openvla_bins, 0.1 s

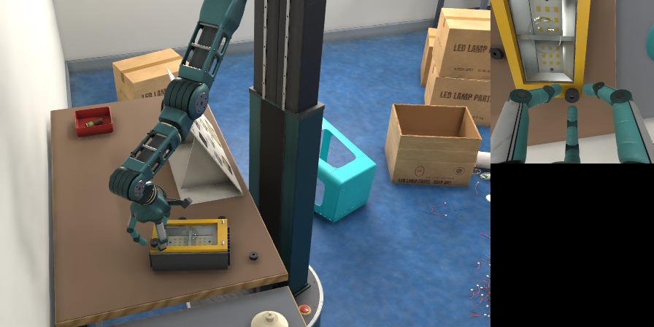R -235 198 1467, 0 82 58, -45 52 -73, 40, tips 0 -28 152, 24 14 152, -24 14 152. Base. Camera 1117, 0 -81 -58

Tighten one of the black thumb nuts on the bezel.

128 127 128 128 93 103 70 128 128 128 128 128 128 128 128 128 128 128 128
